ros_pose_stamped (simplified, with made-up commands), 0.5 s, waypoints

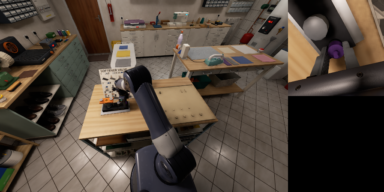R 562 234 66, 0 0 -100, 97 -25 0, 28. Base. Head -8 49. Camera 19 143 754, 65 -10 -75, -15 -99 0
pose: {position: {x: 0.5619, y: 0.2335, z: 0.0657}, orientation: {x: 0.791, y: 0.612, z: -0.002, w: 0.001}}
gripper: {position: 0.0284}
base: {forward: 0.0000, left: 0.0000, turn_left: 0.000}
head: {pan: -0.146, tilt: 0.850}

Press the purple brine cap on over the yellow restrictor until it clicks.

pose: {position: {x: 0.5610, y: 0.2337, z: 0.0562}, orientation: {x: 0.791, y: 0.612, z: -0.002, w: 0.001}}
gripper: {position: 0.0185}
head: {pan: -0.148, tilt: 0.850}
